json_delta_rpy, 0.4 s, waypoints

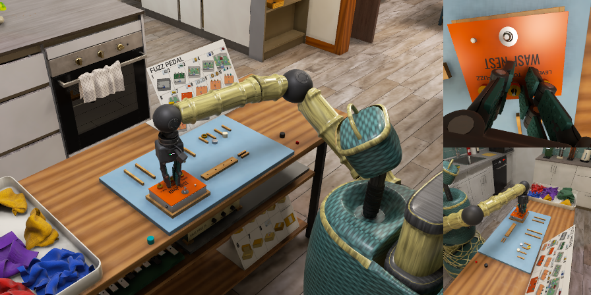R 624 255 87, 0 0 -100, 36 93 0, 19. Base. Camera -418 999 1080, 60 -56 -57, -68 -73 0

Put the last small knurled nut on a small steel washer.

{"arm": {"position": {"x": -0.1, "y": 0.0, "z": -3.0}, "grip": 0.29}}
